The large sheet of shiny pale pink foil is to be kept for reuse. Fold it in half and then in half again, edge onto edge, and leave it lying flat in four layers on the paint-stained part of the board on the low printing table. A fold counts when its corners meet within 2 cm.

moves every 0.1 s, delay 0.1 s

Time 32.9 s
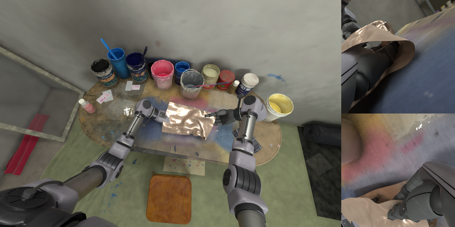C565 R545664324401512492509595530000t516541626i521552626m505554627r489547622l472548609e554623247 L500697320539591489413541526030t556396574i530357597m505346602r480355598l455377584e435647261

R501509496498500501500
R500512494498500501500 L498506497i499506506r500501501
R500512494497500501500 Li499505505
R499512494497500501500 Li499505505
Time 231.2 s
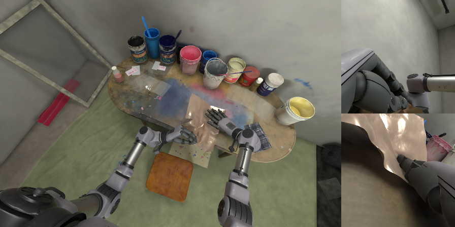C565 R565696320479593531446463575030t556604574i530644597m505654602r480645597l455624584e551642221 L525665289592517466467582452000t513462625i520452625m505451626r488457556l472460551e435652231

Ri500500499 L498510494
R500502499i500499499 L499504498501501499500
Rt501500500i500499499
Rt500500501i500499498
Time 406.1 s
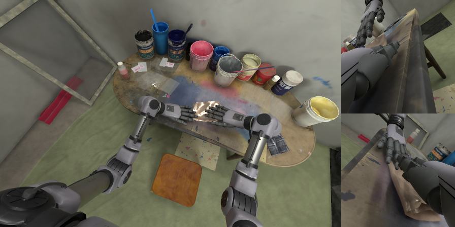C565 R563669314479597513418476552029t556604574i530643596m505653602r480645598l456622585e554637229 L508682326532595498406532509030t556396574i530357597m505346601r480356598l456378585e444648256

hold
Li499506506
hold
Lm500514514
Lr500502503
R498502499 Lm500515514
R495508497500499501500 Li499506506
R492515495500498501500
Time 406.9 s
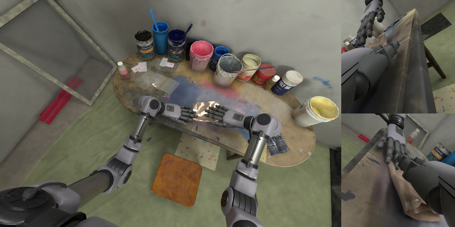C565 R563670314480597513418476552029t556604574i530643596m505653602r480645598l456622585e554637229 L508682326532595498406532509030t556396574i530357597m505346601r480355598l456378585e444648256

R490518495500498501500
R491519496501498501500 Lr500502502
R495519497 Lm500516515
R499520498
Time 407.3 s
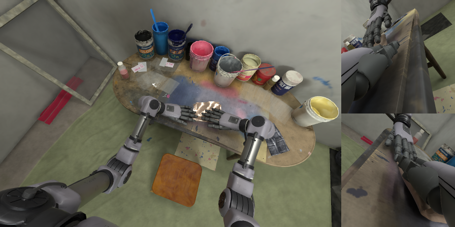C565 R560676313478597513417474550029t556604574i530643596m505653602r480645598l456622585e552638228 L509682326532595498406532509030t556396574i530357597m505346601r480356598l456378585e444648256

R503518498i500500501 Lr500502502
R508516496499501499500 Lr500502501
R514511494499502499500i499496505 Li499505505
R520508493498503498500i499494507m500495506
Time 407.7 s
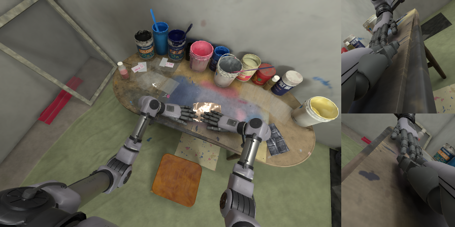C565 R560683313476596515417472549034t556604574i531648591m505658597r480647594l456622585e553638227 L509682326532595498406532509030t556396574i530357597m505346601r480356598l456378585e444648256

R524506492i499493509m500494507r500496504 Lm500517516
R525506492497503498500i499492509m500492509r501495505
R524506492497504498500i499492510m500491510r501494507 Lm500518517
R524506492497504498500i499491510m500491511r501493508
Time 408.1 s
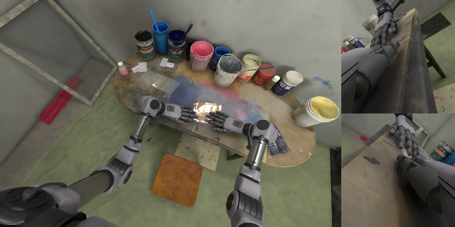C565 R568683312476596516418471550033t556604574i531647593m505658596r480648593l456622585e559637226 L509682326531595498405531510030t556396574i530357597m505345600r480356597l456378585e444648256

R524507492497504498500i499491510m500490511
R525507492497504497500i499490511m500489512r501493508 Lm500519517r500501502
R526506491497504497500 Li499506507
R526506490496504497500i499490511m500488512r501493508 Lm500520518
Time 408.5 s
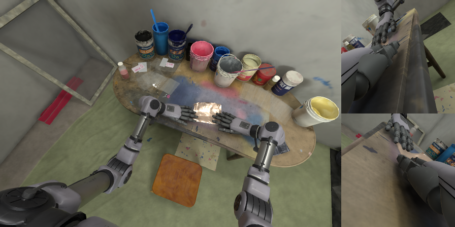C565 R576683311476595517420470552032t556604574i531646594m505656598r480646595l456622585e565636225 L509682326531595498405531510030t556396574i530357596m505345600r480356597l456378585e444648256

R526506490496504497500i499489511m500488512
R525504490496504497500i499489511m500488513
R522500490496504497500 Lm500521518
R519495491496505497500
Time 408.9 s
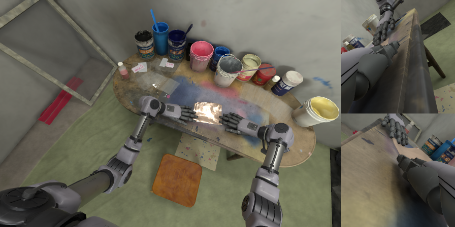C565 R585682309477596518422471555029t556604574i530643597m505654601r480643599l456622585e570633224 L509682326531595498405531510030t556396574i530357597m505345600r480355598l456378585e444648256

R515490493496506497500 Lm500521519
R511487496497506498500i499494505m500493507r500501498
R508486501498506498500i500501500m500494505r500504495 Li499505505
R507486506499507499500i501507494m500504496r499505495 Lm500521518
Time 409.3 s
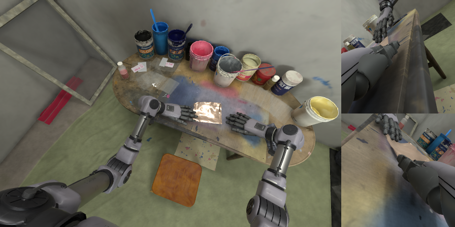C565 R591677307480597516426474562020t556604574i529634606m505645611r480640603l456622585e573633222 L509682326532595498406532509029t556396574i530357598m505346602r480356598l456378585e444648256

R505487511499509499500i501509492m500509491
R504487514500509499500
R502488514500509500500i500503496m500506494 Li499504504
R502490513500508500500 Lr500499500
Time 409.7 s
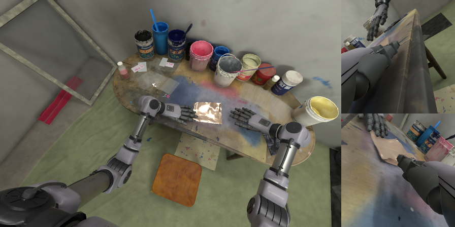C565 R594672312483597518433476570028t556604574i530642599m505651605r480645598l456622585e573632223 L509682326532595498406532509029t556396574i530358598m505347602r480356599l456378585e444648256

R501495507500505500500i500500499
R500498502i500499500 Li499503504
Ri500499500 Li499503504r500500499
Ri500503496
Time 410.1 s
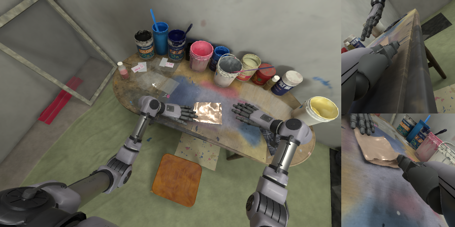C565 R595669316484597519439476575028t556604574i530640601m505654602r480645598l456622585e573632225 L509682326532595498406532509029t556396574i530358598m505346602r480355598l456378585e444648256

Li499503503
hold
Lm500522518
hold
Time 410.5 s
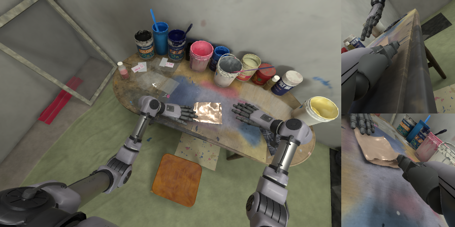C565 R595669316485597519439476575028t556604574i530640601m505654602r480645598l456622585e573632225 L509682326532595498406532509029t556396574i530357598m505346601r480355597l456378585e444648256

R496500501
R487498510499499499500
R479495519498498498500 Li499503503m500522519
R474493524497498498500
R474493525497498498500 Li499503502
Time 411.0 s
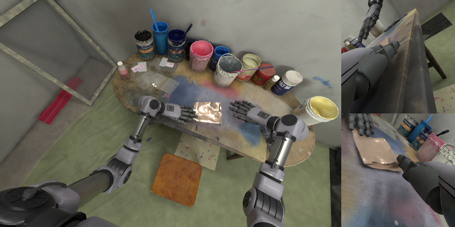C565 R591668320486597517437477574028t556604574i530640601m505654602r480645598l456622585e569631230 L509682326532595498406532509029t556396574i530357598m505346601r480355597l456378585e444648256

R473496522
R472502519499499499500 Li499503503m500523520
R473511515499499499500
R478519510499500499500 Li499503504
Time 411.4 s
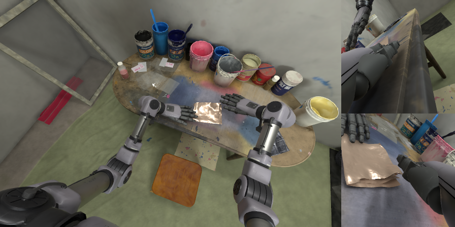C565 R580666330487598514435481574028t556604574i530640601m505654602r480645598l456622585e561627239 L509682326531595498406532509029t556396574i530358597m505346601r480355597l456378585e444648256

R487527504 Li499502503m500524520
R495531499
R499529498
R500522498i500503496 Lm500524521
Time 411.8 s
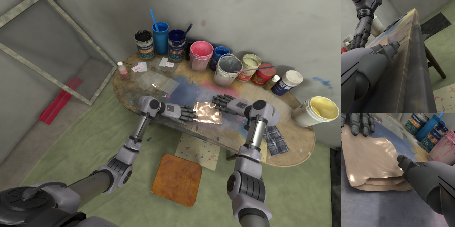C565 R574676333488598513435482574028t556604574i530640601m505654602r480645598l456622585e558626242 L509682326531595498406531509030t556396574i530357597m505346601r480355597l456378585e444648256

R499513498i500502497 Lm500524520
Ri500497503 Lm500524520
R498507496i500499500m500497503 Lm500525520
Ri500496503
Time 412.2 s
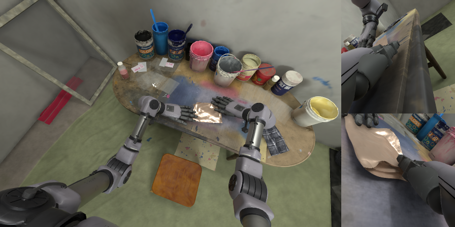C565 R575680333486598516435479573031t556604574i530644596m505656599r480645597l456622585e559626242 L509682326532595498406532509029t556396574i530357597m505346601r480355597l456378585e444648256

Ri500499499
Ri500496503m500496504r500499501
Ri500499499 L495506497i500501502m500525520
Ri500496502 L495492497
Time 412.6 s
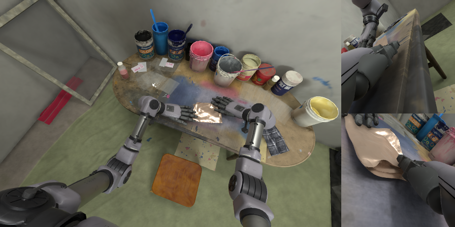C565 R574680333486598516435479573031t556604574i530644596m505655599r480645597l456622585e559626241 L509682326532595498406532509029t556396574i530358598m505347602r480355597l456378585e443648256

Ri500500498r500499501 L496480500m500524520
Ri500500497r500498502 L497476510499497506500i500499499
Ri500500497m500496505 L500480521500493505500i500499499m500511508
Ri500499499 L503487531500490503500m500501500
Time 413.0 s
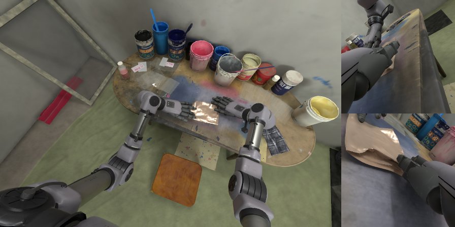C565 R575681333487598516436479574032t556604574i531645593m505656598r480646595l456622585e559626242 L508674329527596498404527506018t556396574i530358599m505369621r480355597l456378585e445647258

R499504497497499498500i500498504m500495507r500497504 L504499532500490502500i500499499m500482486
Rr500496504 L502517522500492502500m500480484
Ri500499503m500493508r501496505 L501529509500495501500m500482484
Ri500499502m500492510r501496505 L500531501i500500499
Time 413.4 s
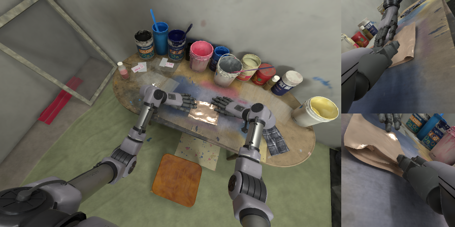C565 R575681333487598516435480573031t556604574i530644595m505656599r480645596l456622585e558626241 L509676340524597501403524494026t556396574i530357598m505352608r480355597l456378585e448644265

Ri500499502m500491510 L499524499501499500500m500496496
L498514498
Ri500498503m500493508 Lm500504505r500501502
Rm500492509 Lm500505506r500501502
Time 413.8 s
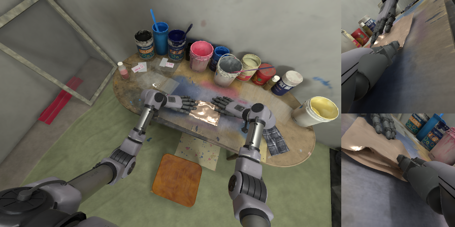C565 R575680333487598516435479573030t556604574i530644596m505655600r480645598l456622585e558626241 L510682340528596503404528493033t556396574i531354594m505343597r480354596l456378585e448645264

Rm500491509 L497508497i500503503m500506507
Rm500492509r500497502 Li500504503m500506508r500502502
Rm500492509 Li500504503m500507508
Rm500490510r500497502 Li499504503m500508509
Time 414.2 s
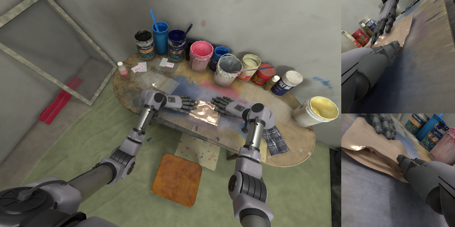C565 R575680334487598516435479573030t556604574i530643597m505655600r480644598l456622585e559626241 L510682341528596503404528493033t556396574i531354594m505343598r480354596l456378585e447645264

R501507494 Li500504502r500502503
R503508492r500498502 Li500503501m500509510
R505508491r500499502 Lm500510511
R506508490i500498503m500489511 Li500501501m500511512
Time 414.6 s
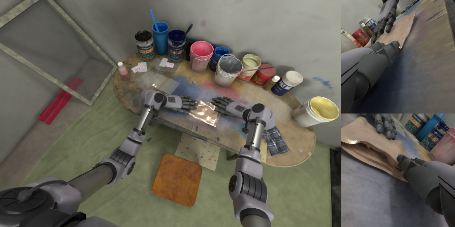C565 R575681333487598516435479573031t556604574i530644596m505655600r480644597l456622585e559626241 L510682341528596503404528493032t556396574i531355593m505343597r480354596l456378585e447645264

R507507490m500488512 Li500501502m500512513r500504504
R508507490i500498503r501497504 Lm500513514
R508507491i499495505m500487513 Li500502504m500514514
R508507491i499495506 Li499504505m500514515r500503503
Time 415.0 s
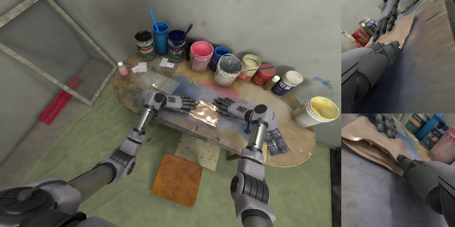C565 R577681332487598516435479573031t556604574i530644596m505655600r480645597l456622585e560626240 L510682341528596503404528493032t556396574i531355593m505343598r480355597l456378585e447645264

R508507491i499496505m500487513r501496504 Li499505506m500515515
R508508491i500498502m500487513 Li499505506m500515515
Ri499495505 Li499505506m500515516
Ri499494506m500486514 Li499505506m500516516
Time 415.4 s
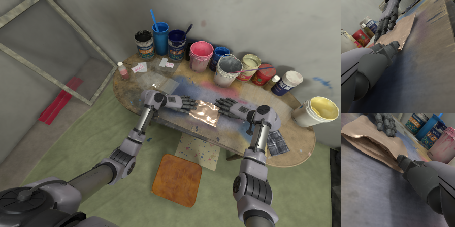C565 R579680331486598517434479572030t556604574i530643597m505654600r480644598l456622585e562626240 L510682341529596503404529493031t556396574i530356595m505345599r480356598l456378585e447645264

Ri499495505 Li499505506
Ri500499500 Li499505506m500517516
Ri500500499 Lr500501501
Ri500500499 Li499505506m500517516
Ri500500499r500499502
Ri500499498 Lm500517516
Ri500500498r500499501
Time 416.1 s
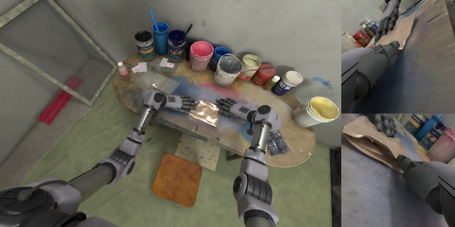C565 R579680331486598517434478572029t556604574i530642598m505654602r480644599l456622585e562626240 L510682341529596503405529493030t556396574i530357597m505346601r480357599l456378585e447645264

Ri500500498r500499501 Lm500518516
Ri500499499
hold
Rm500485514 Lm500518516r500499499
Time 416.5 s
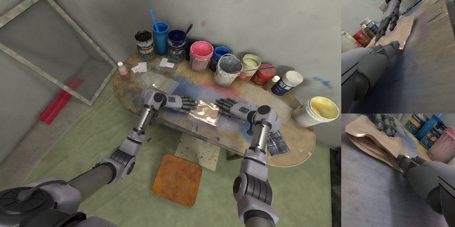C565 R580680331486598517434478572030t556604574i530643595m505655600r480645597l456622585e562626240 L511682341529596503405530493030t556396574i530357597m505346601r480357599l456378585e447645264

Rm500485515
R502503493i500500501m500484515
R502492493r500498502 Lm500518517
R501481494i500500502 Lm500519517
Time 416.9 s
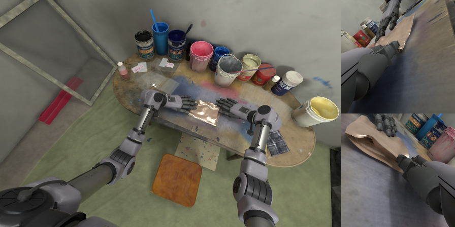C565 R580680331487598516435479573029t556604574i530642596m505653603r480644599l456622585e562626240 L511682341529596503405530493030t556396574i530357597m505346601r480356598l456378585e447645264

R501474495i500499503r500501499
R505476495499501500500m500491507
R515487492503503503500i500501500m500510491r500501498
R523498487506505506500m500514487
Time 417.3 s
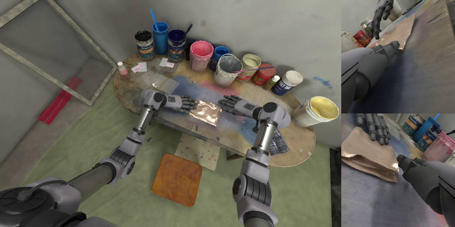C565 R582670329487598515436480574021t556604574i530642598m505637616r480644598l456622585e562627239 L511682341530595503405530493030t556396574i530357597m505346601r480356598l456378585e447645264

R525504486508505507500
R521504488507504506500m500506493
R511503493
R502502497501501501500m500501499 Lm500520517
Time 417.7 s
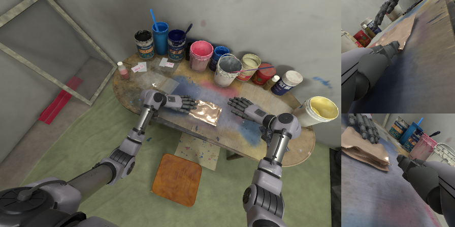C565 R591670325481595526443468575029t556604574i530643597m505652602r480644597l456622585e570629231 L510681341530595503405530493029t556396574i530357598m505346601r480356598l456378585e447645264

R499501499m500501500 Li499504504
hold
hold
hold
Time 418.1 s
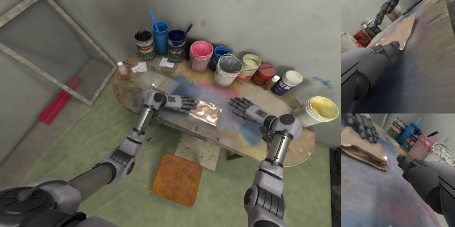C565 R592670325480594526443467575030t556604574i530643597m505654602r480644597l456622585e571629230 L511681341530595503405530493029t556396574i530358598m505347602r480356598l456378585e447645264

hold
L495509496
L495498496i499503503
L496485496m500519517
L497474497i500500501
L497471500i500497497m500510508
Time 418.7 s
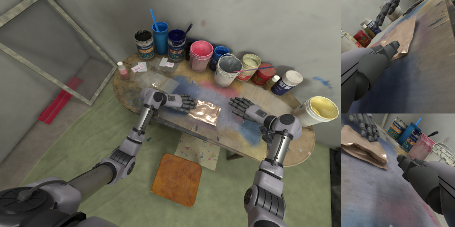C565 R592670325480595526443467575030t556604574i530643597m505654602r480644597l456622585e571629230 L510678340528596503404528493023t556396574i530360600m505355610r480356598l456378585e448645264

L494475509499501502500m500496497
L489485519499502500500i500498497m500486488
L483494526500503499500m500485486
L481499528500503499500m500488489
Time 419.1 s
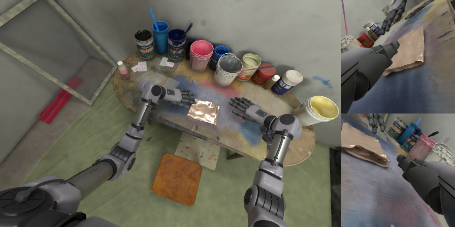C565 R592670325480595526443467575030t556604574i530643597m505654602r480644597l456622585e571629231 L507669344525597501403525494023t556396574i530358598m505358613r480356598l456378585e447643269

L482502527500503498500m500494494
L485502523
L491501514
hold
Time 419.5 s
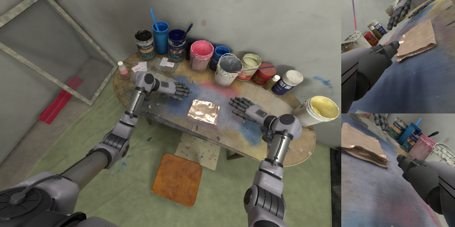C565 R591670325480594526443467575030t556604574i530643597m505654602r480644597l456622585e571629231 L500669355528596500404528497029t556396574i530357597m505347602r480356598l456378585e441637280

hold
hold
hold
hold
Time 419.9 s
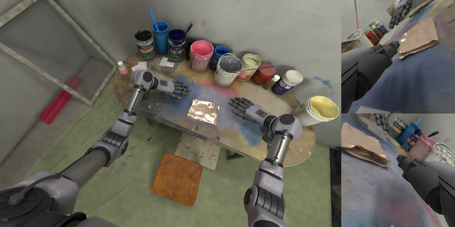C565 R592671325480595526443467575030t556604574i530643597m505654602r480644597l456622585e571629231 L499669356528596501404528497029t556396574i530357597m505347602r480356598l456378585e440636281

L500500502
L501500502500501500500
hold
L500500501
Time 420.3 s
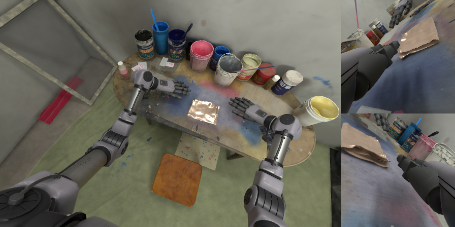C565 R592671325480595526443467575030t556604574i530643597m505654602r480644597l456622585e571629231 L500669356528596501404528498029t556396574i530357597m505347602r480356598l456378585e441636282

hold
hold
R494496508500496494500 L503501495500502501500
R489492516500491488500 L506503491500504501500
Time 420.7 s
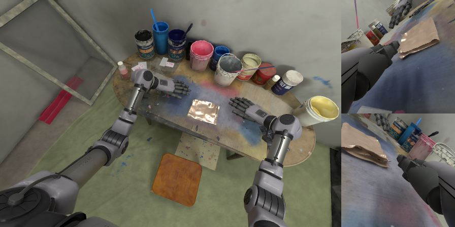C565 R592671325481595526443468575030t556604574i530643597m505654602r480644597l456622585e571629231 L500669356527596500404527498029t556396574i530357597m505347602r480356598l456378585e441636282

R485489521500489486500 L508504490500505501500
R485490521500489486500 L507504492500505502500
R485490520500489485500 L507505491500505502500
R486490519500489485500 L507506492500505501500
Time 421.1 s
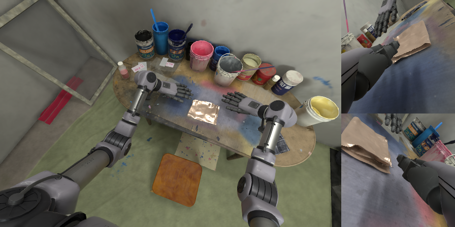C565 R586667334497597524426481565030t556604574i530643597m505654602r480644597l456622585e565625240 L503670352525597499403525505029t556396574i530357597m505347602r480356598l456378585e444636281

R486490519500489485500 L507509496500505501500
R486490519500489486500 L507513499500506501500
R487493516500492489500 L505518501500504500500
R488497511500495492500 L503524500500503500500
